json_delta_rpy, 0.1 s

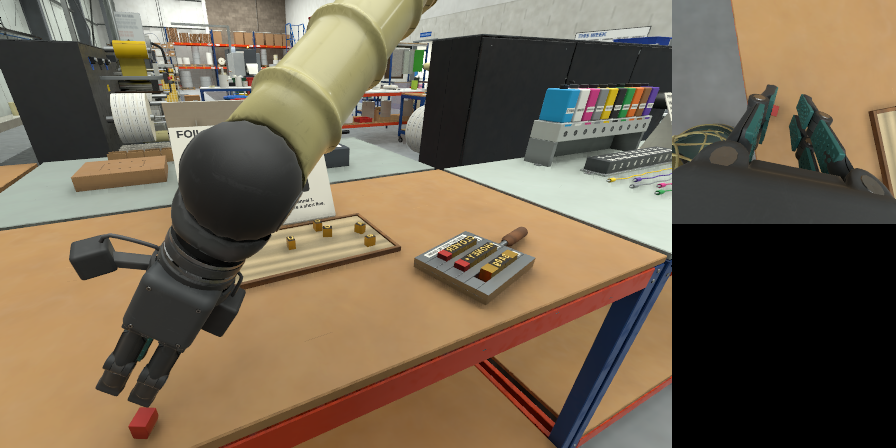R 525 121 941, 33 43 -84, 80 -60 0, 28. Base. Camera 225 105 1210, 72 -55 -43, -61 -80 0

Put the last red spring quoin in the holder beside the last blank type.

{"arm": {"position": {"x": -0.1, "y": 5.8, "z": -3.2}, "rotation": {"roll": -0.1, "pitch": -0.1, "yaw": -0.5}}}
